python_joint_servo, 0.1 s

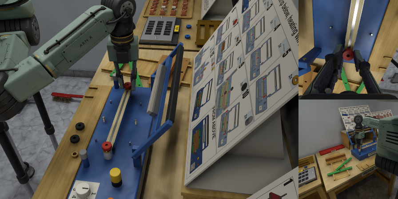R joints 75 89 -67 122 102 -108 131, 600 -101 112, 1 1 -100, -99 -15 -1, 22. Torso joints 604. Base. Camera 793 -821 660, -13 76 -64, 99 14 -4
arm.servo_j([1.301, 1.559, -1.177, 2.133, 1.780, -1.893, 2.285])
arm.gripper.move(0.022)
torso.move(0.604)
base.move(0.000, 0.000, 0.000)

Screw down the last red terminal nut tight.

arm.gripper.move(0.038)
